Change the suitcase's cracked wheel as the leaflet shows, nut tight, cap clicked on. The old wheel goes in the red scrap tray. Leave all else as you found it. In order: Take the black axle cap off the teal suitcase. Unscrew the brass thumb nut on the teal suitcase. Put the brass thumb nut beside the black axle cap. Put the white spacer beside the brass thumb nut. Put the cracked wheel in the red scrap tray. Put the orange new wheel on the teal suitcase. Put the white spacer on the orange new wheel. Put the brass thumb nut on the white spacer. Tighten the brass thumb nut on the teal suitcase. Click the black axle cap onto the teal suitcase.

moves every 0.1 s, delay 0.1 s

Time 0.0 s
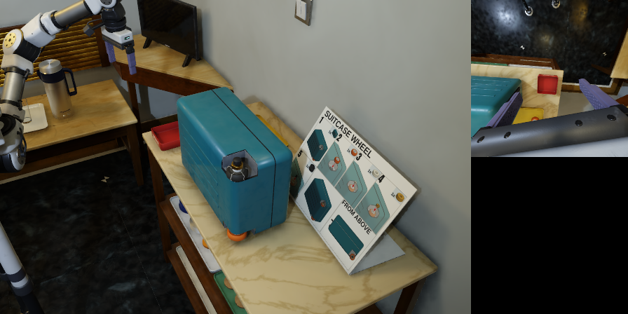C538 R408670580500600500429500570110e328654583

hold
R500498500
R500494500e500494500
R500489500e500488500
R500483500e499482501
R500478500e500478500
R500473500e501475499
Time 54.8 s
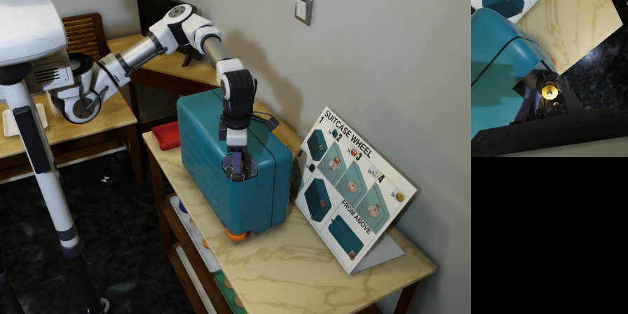C538 R503683472500600501477501403044e465625553

R500501500500565500500
R500501500500566500500
R500500499500566501500
R500500499500565500500
R500500500500559500500
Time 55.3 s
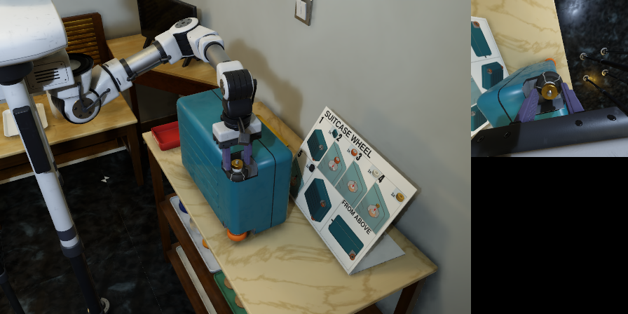C538 R503684472500600501402501479044e468634554

R500500500500538500500
hold
hold
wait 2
R500500500500500500495
hold
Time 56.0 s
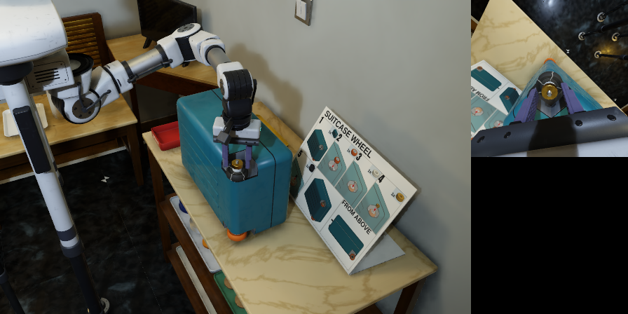C538 R503684472501600500401501512044e468636555

hold
hold
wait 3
R500500500500500500495
hold
R500500500500500500495
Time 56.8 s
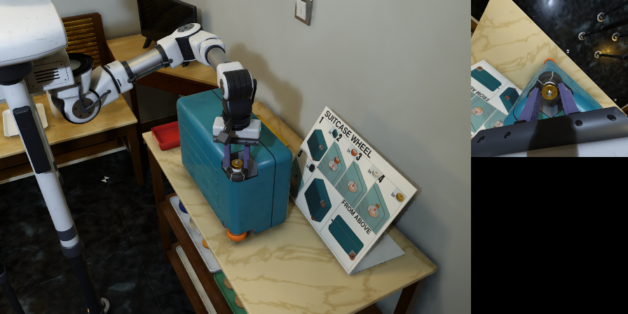C538 R503684472501600500401501512034e468636555

hold
R500500500500500500495
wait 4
R500500500500500500505
hold
hold
R500500500500495500500
R500500500500475500500
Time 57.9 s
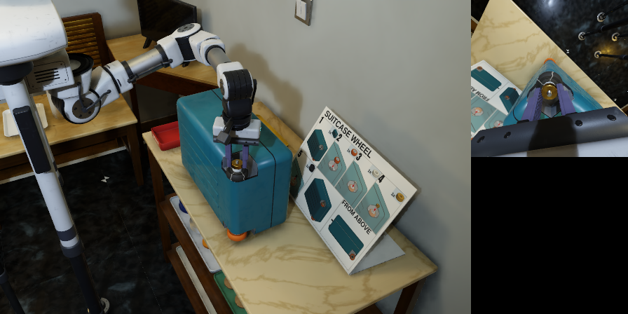C538 R503684472501600500401501510028e468636555

R500500500500453500500
R500500500500441500500
R500500500500439500500
R500500500500440499500
R500500500500440499500
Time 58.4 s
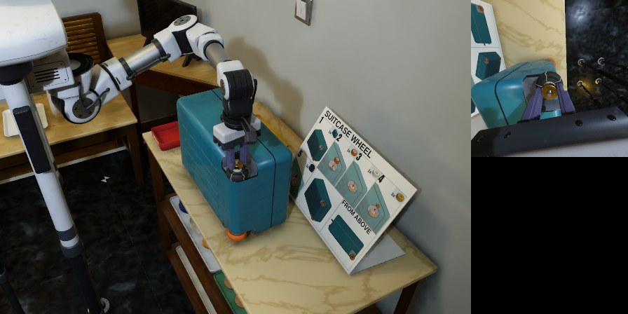C538 R503683472500600501432501427028e466628554

R500500500500439500500
R500500500500439500500
R500500500501439500500
R500500500501439500500
R500500500500439500500
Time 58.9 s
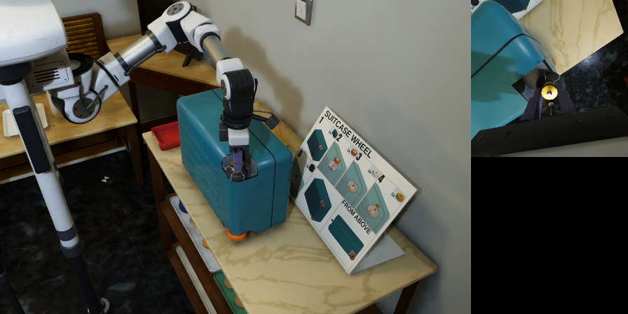C538 R503683472499600501529501404028e462618552

R500500500500439499500
R500500500501439499500
R500500500501439500500
R500500500500445500500
R500500500500465500500
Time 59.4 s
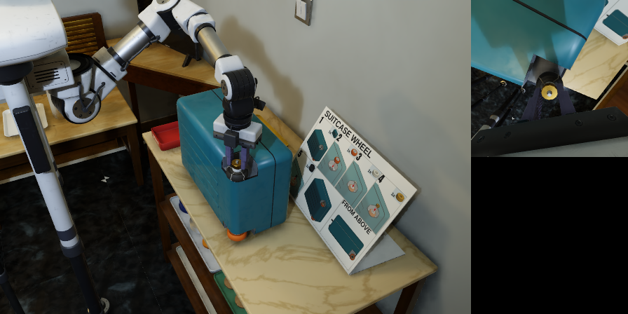C538 R503683472499600500597501476028e458607548

R500500500500486500500
hold
hold
R500499500e502504502
R500498500e502505503
Re502504502
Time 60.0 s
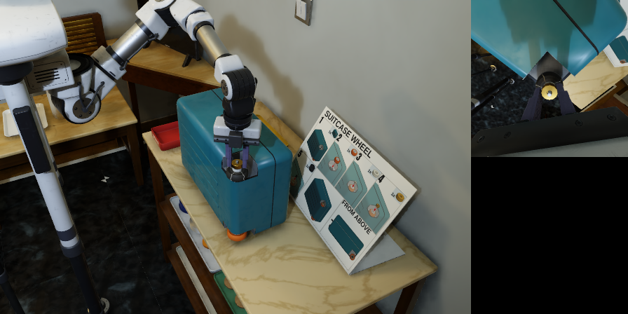C538 R503683472499600500599501488028e458608548

hold
hold
R500500500500500500516
hold
hold
hold
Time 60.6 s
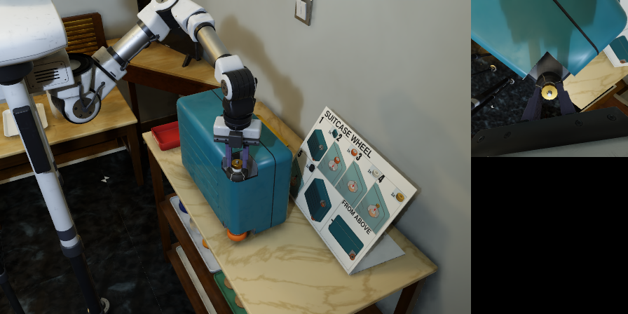C538 R503683472499600500599501488038e458608548

hold
hold
hold
R499500500500513500500
R500500500500537500500
R500500500500557500500
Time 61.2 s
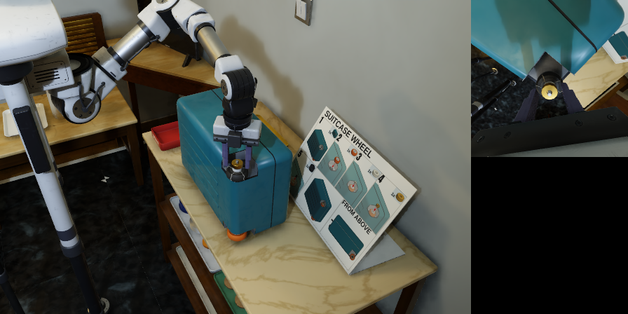C538 R502683472499600501594501467044e459610549

R501500500500564500500
R500500500500565500500
R500500500500565501500
R500501500500565501500
R500501500500565500500
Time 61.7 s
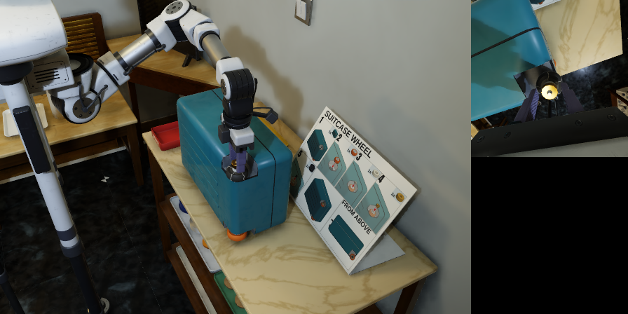C538 R503683472499600501512501401044e464622553

R500501500500565500500
R500500500500565500500
R500500500500565500500
R500500500500566500500
R500500500500566500500
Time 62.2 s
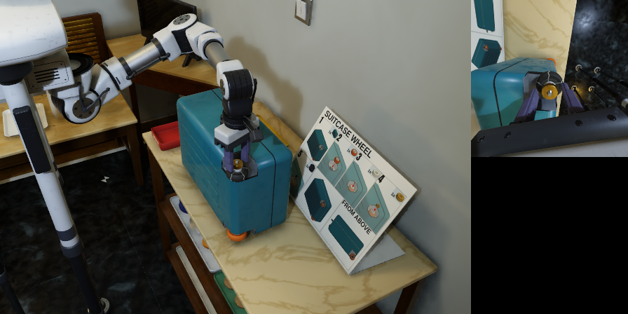C538 R503683472501600501416501446044e467631554

R500500499500565501500
R500500499500551500500
R500500499500528500500
R500500500
hold
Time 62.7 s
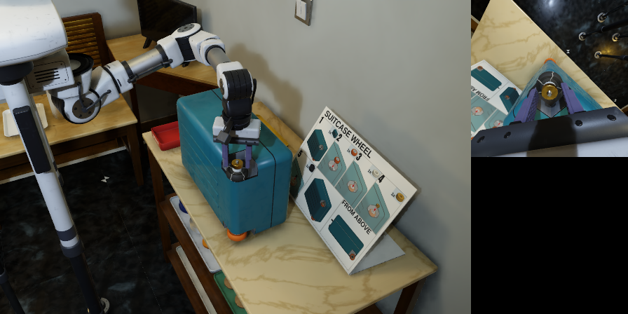C538 R503683472501600500401501513044e468636555

hold
hold
R500500500500500500495
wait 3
R500500500500500500495
hold
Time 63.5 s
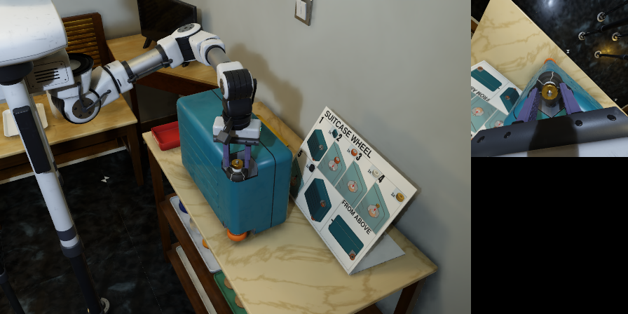C538 R503683472501600500401501513034e468636555

R500500500500500500495
hold
R500500500500500500495
hold
hold
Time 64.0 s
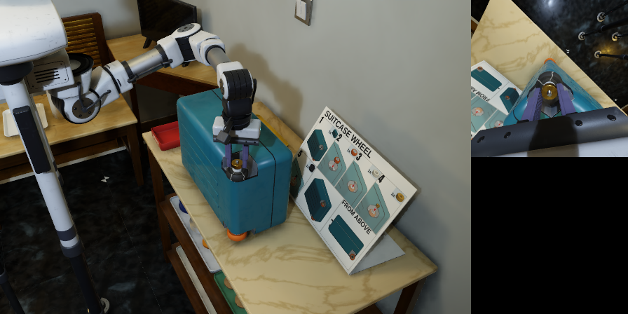C538 R503683472501600500401501513028e468636555

hold
R500500500500500500505
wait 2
R500500500500487500500
R500500500500465500500
R500500500500447500500
R500500500501440500500
R500500500500439500500
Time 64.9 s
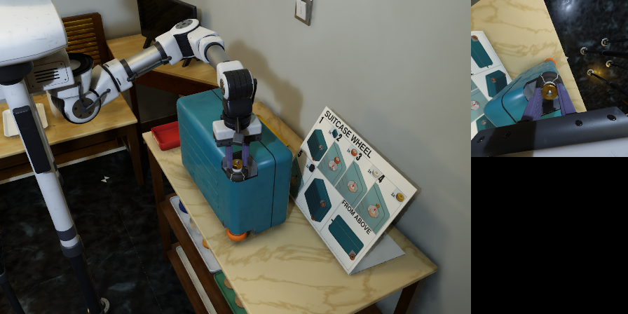C538 R503683472500600501412501453028e467631554

R500500500500439499500
R500500500500440499500
R500500500500440500500
R500500500501439500500
R500500500501439500500
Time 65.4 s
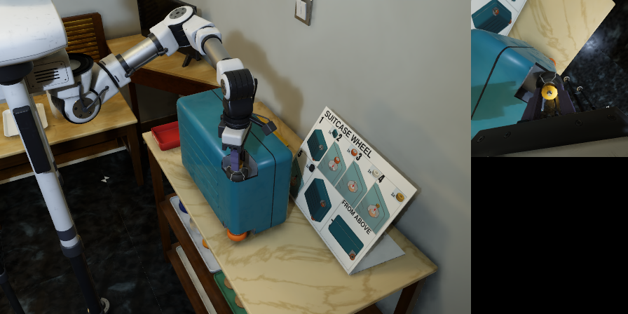C538 R503683472500600501496501400028e464622553

R500500500500439500500
R500500500500439500500
R500500500501439500500
R500500500501439500500
R500500500500439500500
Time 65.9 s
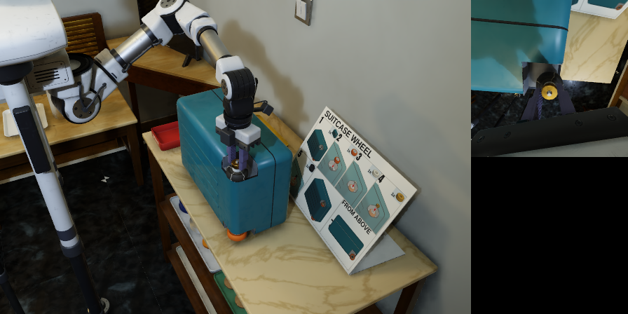C538 R503683472499600500585501447028e459611549

R500500500500452500500
R500500500501474500500
hold
hold
hold
